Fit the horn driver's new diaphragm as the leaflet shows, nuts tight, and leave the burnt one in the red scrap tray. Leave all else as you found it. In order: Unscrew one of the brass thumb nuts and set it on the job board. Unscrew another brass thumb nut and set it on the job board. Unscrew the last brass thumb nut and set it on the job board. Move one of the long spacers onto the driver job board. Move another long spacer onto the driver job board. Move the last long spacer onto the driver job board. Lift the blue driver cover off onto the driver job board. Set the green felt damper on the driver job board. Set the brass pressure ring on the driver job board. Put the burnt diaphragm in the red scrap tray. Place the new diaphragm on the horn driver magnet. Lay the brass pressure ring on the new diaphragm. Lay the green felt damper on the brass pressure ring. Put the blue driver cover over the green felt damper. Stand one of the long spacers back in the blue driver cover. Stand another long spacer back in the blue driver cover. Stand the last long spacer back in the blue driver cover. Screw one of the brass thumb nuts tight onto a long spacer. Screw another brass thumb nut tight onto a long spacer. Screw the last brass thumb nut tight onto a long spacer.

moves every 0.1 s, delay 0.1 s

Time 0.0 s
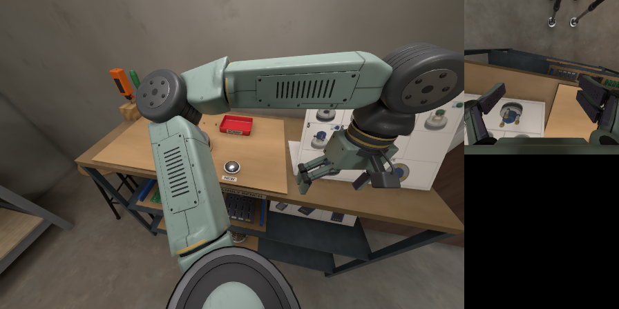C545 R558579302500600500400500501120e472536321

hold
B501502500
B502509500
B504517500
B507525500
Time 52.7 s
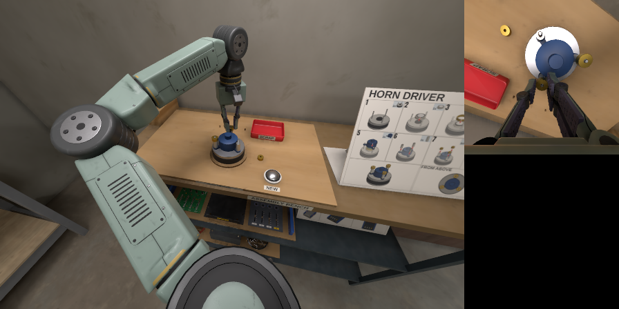C545 R500580369501600500412500453020e441543304

R499499500500446501500
R499499500500446500500e501493496
R499499500500446500500e500498499
R499499500500446500500e500501501
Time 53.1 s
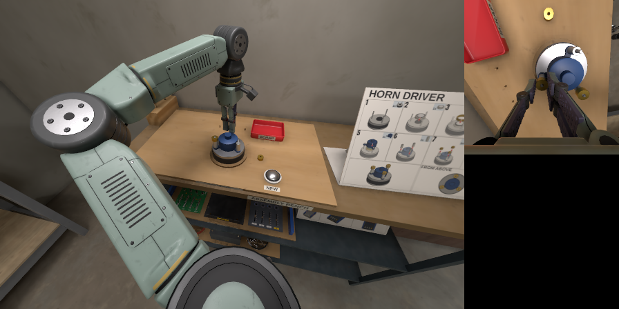C545 R500580369500600500474500403020e442539302

R499499500500446500500
R499499499500446500500e501499500
R499499499500447500500e500500500
R500499499500446500500e500502502
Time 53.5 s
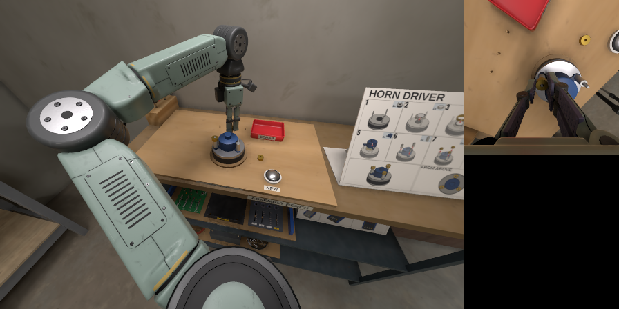C545 R500580369500600500553500415020e442538301

R500499499500447500500
R500499500500445500500e500501501
R500499500500445500500e501501501
R500499500500446500500e500503502
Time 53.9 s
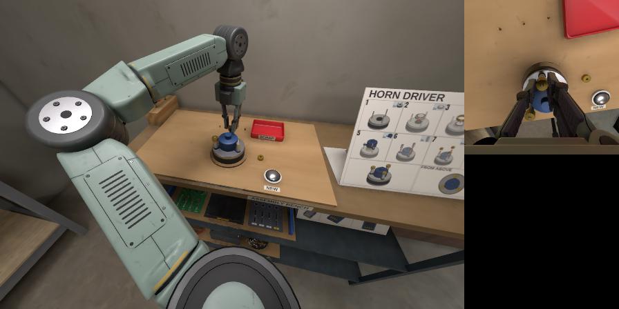C545 R499580369500600500598500480020e442538301

R500499500500446500500
R500499500500446500500e500501501
R500499500500446500500e500501501
R500499500500446500500e500503502
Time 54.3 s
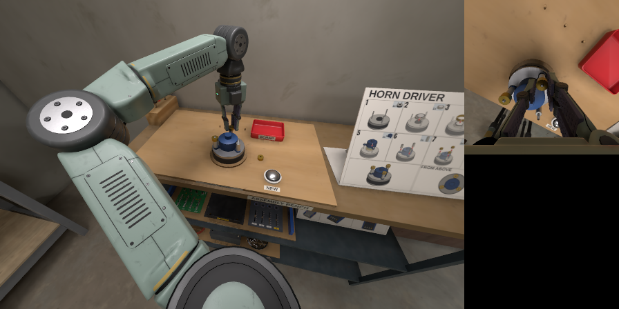C545 R499580369500600500582500558020e442538302

R500499500500446500500
R500499500500445500500e500501501
R500499501500449500500
R500499501500456500500e502494497
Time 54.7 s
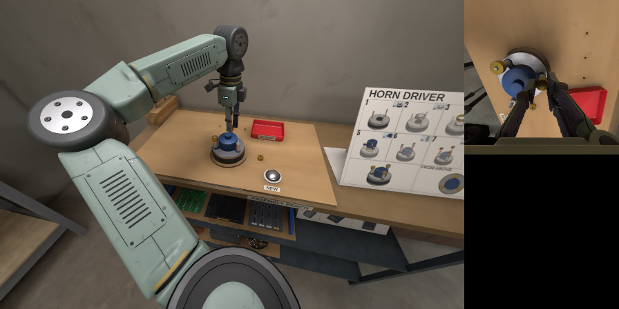C545 R500580369500600500514500599020e442538302

R500499501500467500515
R500499501500481500507
hold
hold
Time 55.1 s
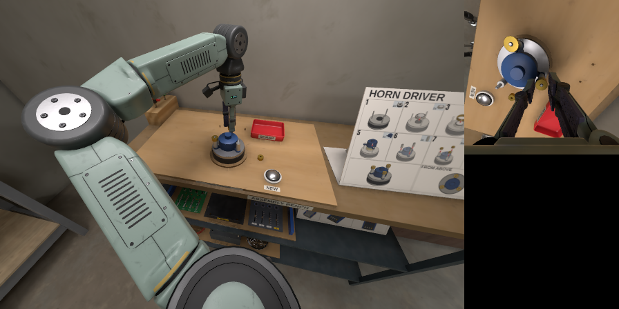C545 R500580369500600500473500596028e443536301

R499500500500502500500
R499500500500513500500
R500500500500525500500
R501500500500538500500
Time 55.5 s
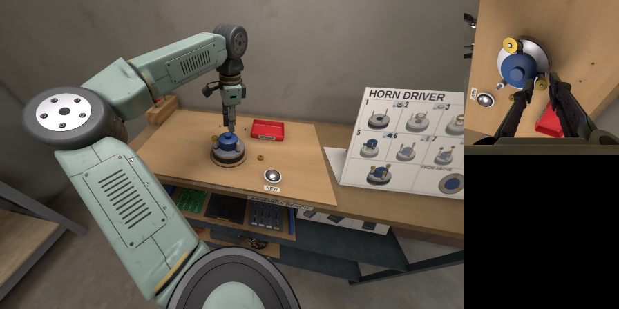C545 R499580369500600500486500599028e443537301

R500500500500549500500
R500500500500553500500
R500501500500554500500
R500501500500554500500e498518509
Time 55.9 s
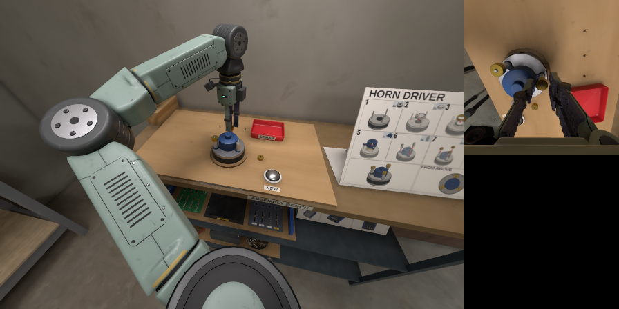C545 R499580369500600500556500583028e442544305

R500500500500554500500
R500500500500554500500e500502501
R500500500500554500500
R500500500500554500500e500496498
